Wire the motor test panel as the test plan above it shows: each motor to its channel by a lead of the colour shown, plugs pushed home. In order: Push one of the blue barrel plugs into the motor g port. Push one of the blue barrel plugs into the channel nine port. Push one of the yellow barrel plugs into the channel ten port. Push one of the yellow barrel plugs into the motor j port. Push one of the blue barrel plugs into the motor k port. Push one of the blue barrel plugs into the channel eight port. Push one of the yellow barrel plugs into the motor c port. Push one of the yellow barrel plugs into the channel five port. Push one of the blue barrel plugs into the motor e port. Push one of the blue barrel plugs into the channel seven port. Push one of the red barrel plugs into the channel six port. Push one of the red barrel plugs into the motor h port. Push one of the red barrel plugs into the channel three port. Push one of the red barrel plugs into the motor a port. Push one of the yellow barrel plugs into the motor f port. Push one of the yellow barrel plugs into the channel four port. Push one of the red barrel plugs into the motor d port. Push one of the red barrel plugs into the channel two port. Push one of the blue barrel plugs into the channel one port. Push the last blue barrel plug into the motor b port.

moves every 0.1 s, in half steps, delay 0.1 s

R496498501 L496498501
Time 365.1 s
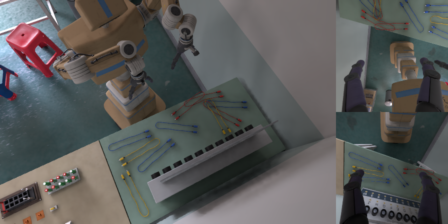C570 R467746374500600501573500569126t500426646i500574647e415675360 L522726407500600500427500431126t500575646i500426647e499661462

B502502499
B507506495
B514512489
B521518483
L507500502 B527523479
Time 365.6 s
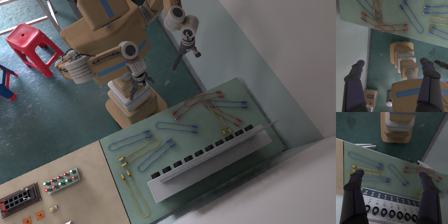C570 R470746372500600501574500567126t500426646i500574647e417675360 L526725404500600500426500433126t500575646i500426647e503661460

R503498503 B533528476
B538532472
B541534469
B543536468
B545537467
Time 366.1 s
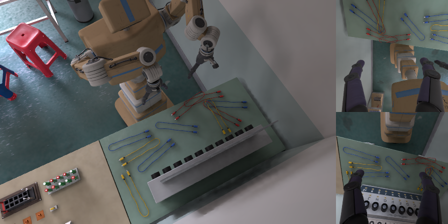C570 R488746363500600501581500559126t500426646i500574647e432675357 L547725390500600500419500441126t500575646i500426647e527661449

B543536468
B542535468
B539533471
B534529475
B529525478
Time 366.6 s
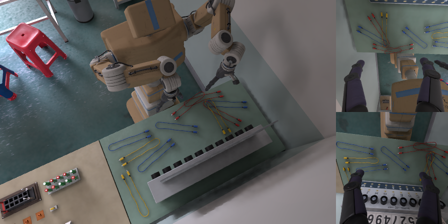C570 R507746352500600501587500550126t500426646i500574647e451675352 L569726372500600500413500451126t500575646i500426647e556661432

B522519483
B516513488
B509508493
hold
hold
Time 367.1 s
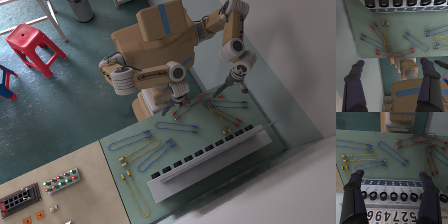C570 R514746346500600501589500545126t500426646i500574647e459675348 L577726363500600500411500455126t500575646i500426647e569661423

hold
hold
hold
R498502501 L498504501
R497516503e502520499 L497516503e493514506
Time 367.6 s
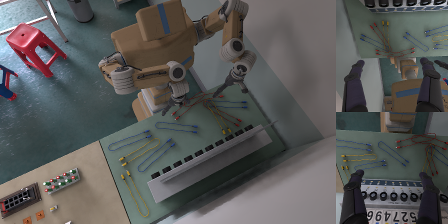C570 R514746346500600501589500545126t500426646i500574647e460675349 L577726363500600500411500455126t500575646i500426647e569661422

R497532503e502536499 L497530505e489528512
R497542503e504546499 L499540504e490538509
R498540501e502544499 L499540502e493538506
R498530501e502534499 L499530502e494532502
hold
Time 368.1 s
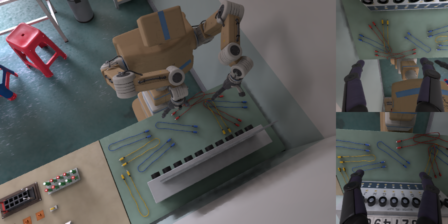C570 R514756346500600501589500545126t500426646i500574647e459684348 L576735364500600501411500455126t500575646i500426647e568668425

hold
hold
hold
R499500502
R499500502500498500500t500504500i500496500
R496510499497488497500t500512500i500488500
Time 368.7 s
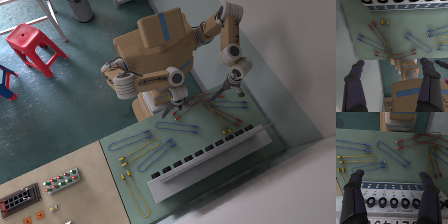C570 R514757347500600501589500545126t500426646i500574647e460686348 L576736364500600500411500455126t500575646i500426647e568670426

R494524493494478495500e482500489
R492532488494470493500t500510499i500489499e476498490 L496498501
R489534484494466493500t500507500i500490500e474498489
R492536486493464492500t500506500i500489500e476506482
R494536485491466492500t500505500i500488500
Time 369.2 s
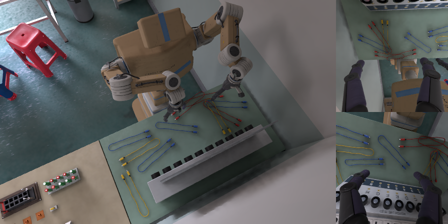C570 R512765343505600496576499565099t500441646i500557647e454686345 L576736364500600500411500455126t500575646i500426647e568670426

R492536486493466492500t500506500i500489500
R488534489493464492500t500507500i500489500
R488532487493464492500t500508500i500488500
R489532484493466492500t500508500i500488500
R489536484495464491500t500508500i500488500
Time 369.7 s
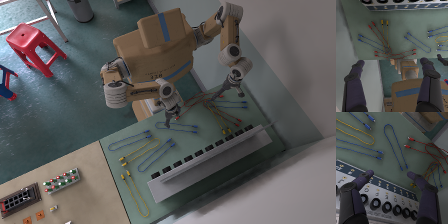C570 R511773340513599493553499585075t500450646i500542647e449689339 L576736364500600500411500455126t500575646i500426647e568670426

R490538488495464491500t500508500i500488500
R490538488497466488500t500508500i500488500
R490538486497464488500t500511500i500489500
R489538484497464490500t500512500i500494500
R489536482497466490500t500512500i500496500
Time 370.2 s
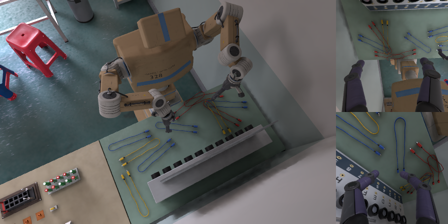C570 R509784335524597496523499597045t500463646i500524647e441697332 L576736364500600500411500455126t500575646i500426647e568670426

R489536482499466488500t500512500
R491538484499466488500t500506499i500489497
R492538486499464490500t500503500i500499500
R492538486499464490500t500502500i500501500
R492534486501466489500
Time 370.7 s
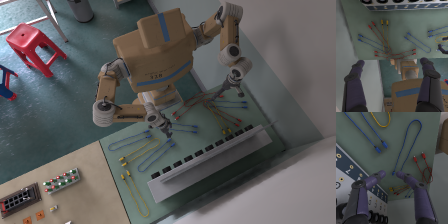C570 R507795331532594504490499599022t500477646i500516646e433707325 L576736363500600500411500455126t500575646i500426647e568670426

R492534488504466491500
R492534486504464491500
R491534484503464489500
R491536484503464489500
R492538486504466491500
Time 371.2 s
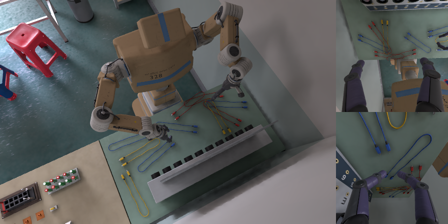C570 R505805326537591519458498591025t500479646i500520646e429716322 L576736363500600500411500455126t500575646i500426647e568670426

R494542485504466491500
R494546485504466491500
R495548491502476493500
R498544499e510542493
R499526504498498499500
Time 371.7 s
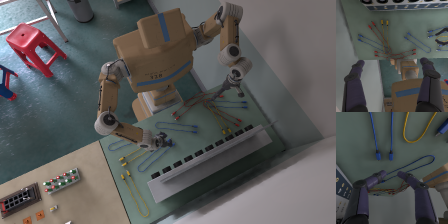C570 R504817323537587534433499574025t500479646i500520646e432726320 L576736363500600500411500455126t500575646i500426647e568670426

R497508503
hold
hold
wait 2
R501496504
R501494504
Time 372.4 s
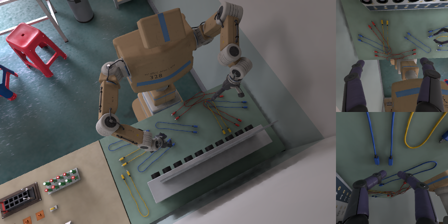C570 R503821323537587533433500574025t500479646i500520646e432729320 L576736363500600500411500455126t500575646i500426647e568670426

hold
R501496502
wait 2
R501510504
R503524503
R505534503500502500500
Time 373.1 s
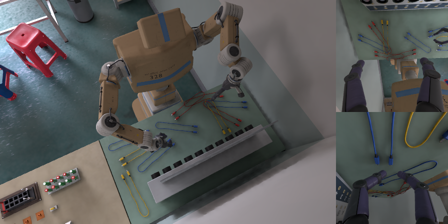C570 R504821323537587533433500574025t500479646i500520646e432729320 L576736364500600500411500455126t500575646i500426647e568670426

R504536501
R502534501500502500500
R503526503500502500500
R501514504
hold
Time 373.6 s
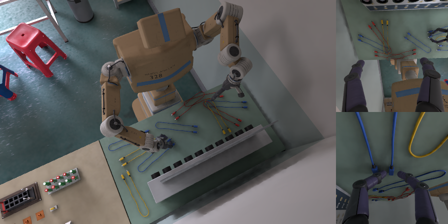C570 R505831323537587533434500575025t500479646i500520646e435736320 L576736363500600500411500455126t500575646i500426647e568670426

hold
Rt500505500i500495500
hold
Rt500505500
Rt500505500i500495500
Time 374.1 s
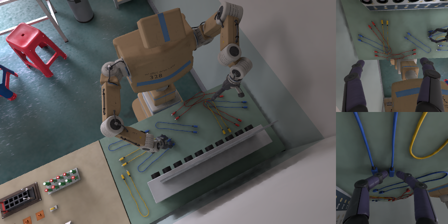C570 R505831323537587533434500575017t500483646i500516647e435736320 L576736363500600500411500455126t500575646i500426647e568670426

Rt500505500i500495500
Rt500505500i500495500
Rt500506500i500495500
Rt500506497i500492496
Rt500516491i500476487
Rt500525485i500464476
